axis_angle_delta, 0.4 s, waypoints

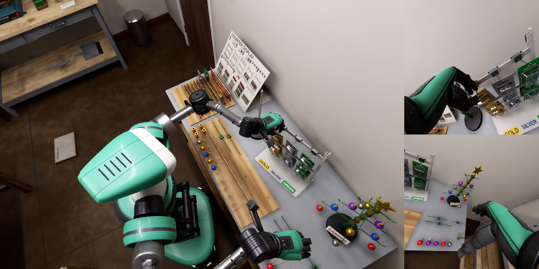R 506 -310 433, 0 0 -100, 100 0 0, 96, tips 15 -12 123, 21 106 124, 4 106 125, -13 107 122, -28 104 102. L 625 147 319, 27 6 -96, -84 -48 -26, 9, tips 14 -30 124, 24 -55 125, 6 -52 125, -10 -43 55, -22 -42 50. Base. Camera 354 -392 1301, -5 51 -86, 98 -12 -13

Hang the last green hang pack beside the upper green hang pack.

right position: 0.0 0.1 0.0
left position: -7.3 12.2 -1.9; rotation: -0.32 0.52 -0.79 2.3; thumb: 0.1 0.1 0.0; index: 0.0 0.0 0.0; middle: 0.0 0.0 0.0; ring: 0.0 0.1 0.0; little: 0.0 0.0 0.0
